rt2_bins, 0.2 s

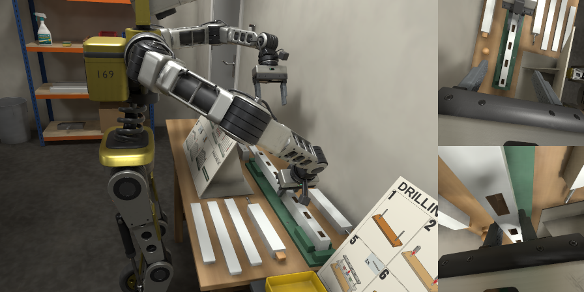R 462 -239 49, -1 54 -84, -100 -1 1, 28. L 458 -44 289, 1 -50 -87, -100 -1 0, 80. Base. Camera 43 -1019 588, 22 88 -41, 98 -21 5

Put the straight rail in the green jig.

0 129 129 122 128 128 128 255 128 128 128 128 128 128 71 128 128 128
